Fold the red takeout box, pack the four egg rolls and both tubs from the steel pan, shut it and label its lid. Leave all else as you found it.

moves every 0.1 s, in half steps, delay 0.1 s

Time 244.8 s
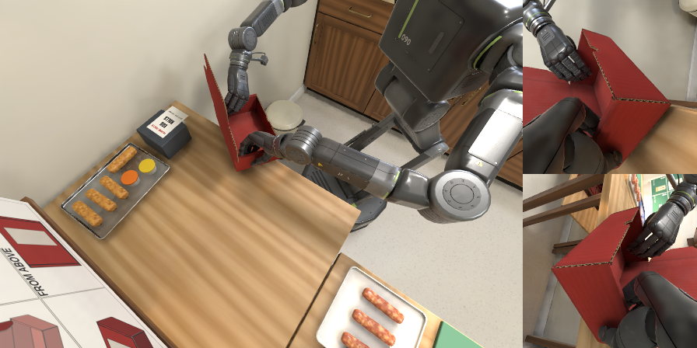C560 R475657399446581475540499408004t513534624i518553624m504553624r488553620l473555608e532607495 L495658347447583481534500406003t515465625i517447625m504446625r487446622l471446609e593610295

B522495544
Ri499483492 B528494555
Ll500502500 B533493564
B536493570
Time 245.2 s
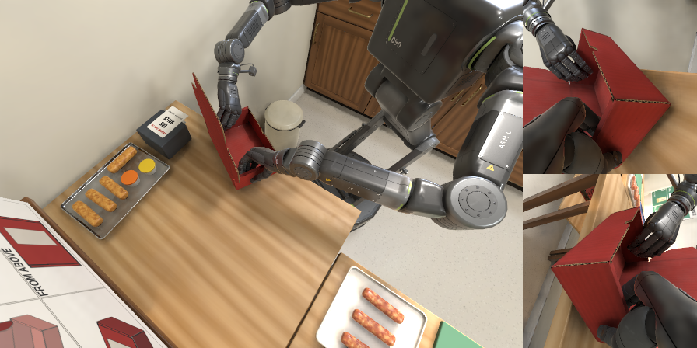C560 R467657375451581468553498415004t515534624i522553625m504554624r488553620l473555608e506607475 L494658327451583472549499413003t514465625i517447625m504446625r487446622l471446609e600610289

B538493575
Lm500507497l501503499 B539493576
B538493575
B536493571
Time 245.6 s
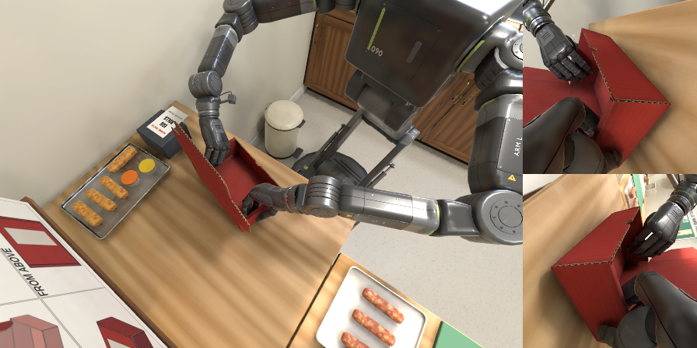C560 R462657342458581459568498427004t515534624i522553625m505554624r488553620l473555608e484607451 L499658300458583464565499424003t514465625i517447625m504446625r487446622l471446610e609610284

B533493565
B529494557
B525495548
B518496536
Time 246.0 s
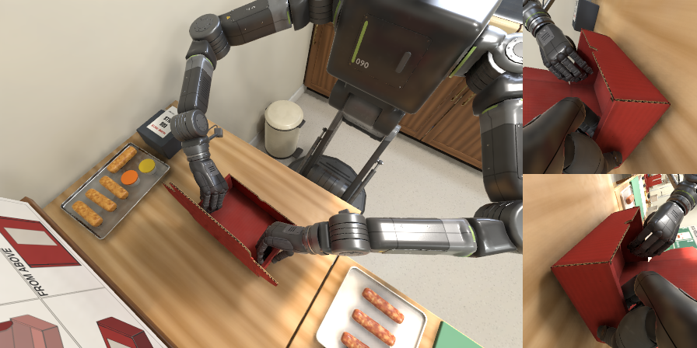C560 R465657308467581451581498442004t515534624i522553625m505554624r488553620l473555608e464607420 L508658275466583456578499438003t514465625i517447625m503446625r487446622l471447609e620609280

L502496502 B511498522
B504499509
hold
hold
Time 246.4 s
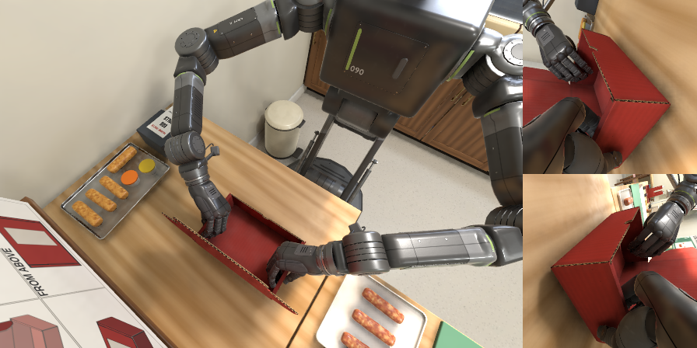C560 R467657295471581449586499448004t515534624i522553625m505554624r488553620l473555608e458607407 L513658265469583454583499444003t514466625i517447625m503446625r487446622l471447609e625609280

hold
hold
hold
hold
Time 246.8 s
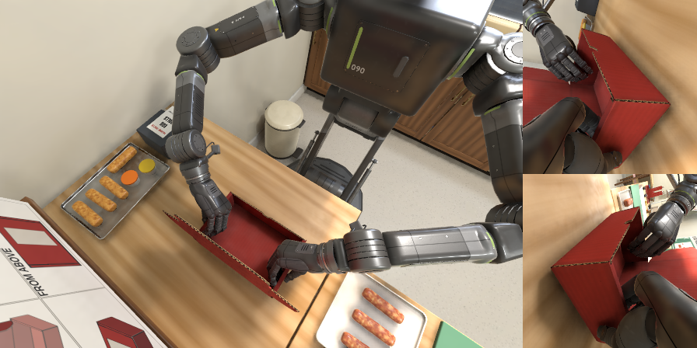C560 R468657296471581449586498448004t515534624i522553625m505554624r488553620l473555608e459607407 L514658266469583453583499444003t514465625i517447625m503446625r487446622l471447609e624610280

hold
hold
R502506502t505528488i497482491l500501500 L502504502500500500500
R502514500 L500512500
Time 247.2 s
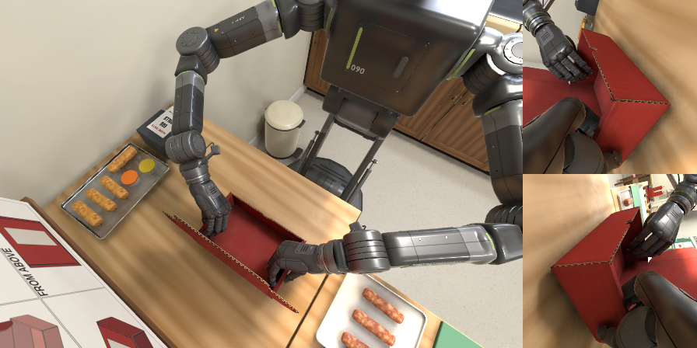C560 R467657296471581449586498448004t515534624i522553625m505554624r488553620l473555608e459607407 L514658266469583454583499444003t514466625i517447625m503446625r487446622l471447609e624610280

R502518500 L500518500
R502516500 L502516502
R504508501t503528488i496481490
hold
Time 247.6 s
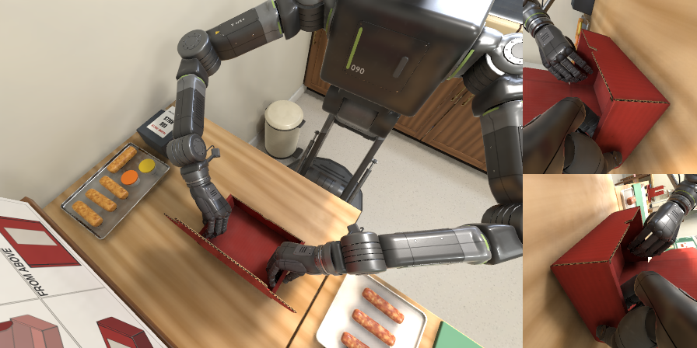C560 R467661296471581449586498448004t516534624i524553625m505553624r488553620l473555608e459609407 L513662266469583454582499443003t514465625i517447625m503446625r487446622l471447609e624611280

hold
R502498502i499483492
Rt503521492i500488494m500497498r500497498 Lt501475490i503513494m501505497r500503498
Rt501507498i499496498m500499499r500499500 Lt500491497i501504498m500502499r500501499l500501500
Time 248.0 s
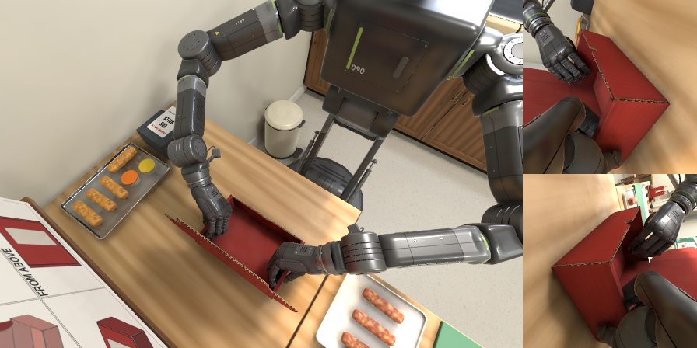C560 R467661296471581449586499449004t515534624i521553625m504554624r488553620l473555608e459609407 L514662266469583454582499443003t514465625i517447625m503446625r487446622l471447609e624611280

Rt499500500i497500500m500501500r500501500 L500498500t500501500i499499500m500499500r500499500l500499500
Rt500499500i499501500m500501500r500501500l500502500 Lt500501500i498499500r500499500l500498500
Rt500498500i500502500m500502500r500502500l500503500 Lt500501500i499498500m500498500r500498500l500498500
Rt500498499m500503500r500503500l500504500 Lt500501500i499498500m500497500r500497500l500497500
